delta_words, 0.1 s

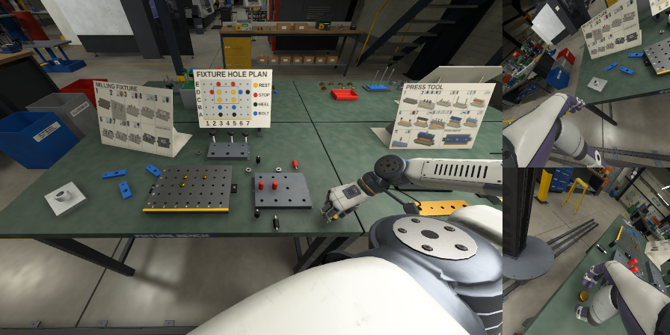R 285 530 272, 0 100 0, -99 0 -17, 36, tips 15 21 124, 24 73 125, 6 72 125, -10 40 66, -21 39 60. L -579 280 24, 0 100 0, 47 0 -88, 96, tips 15 12 123, 21 -106 124, 4 -106 125, -13 -107 122, -28 -104 102. Base. Head -28 47. Camera 1416, 0 73 69, 100 0 0

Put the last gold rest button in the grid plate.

R right 0 close 4t500506500i500495500m500494500r500500500l500500500 L right 0 B500500500
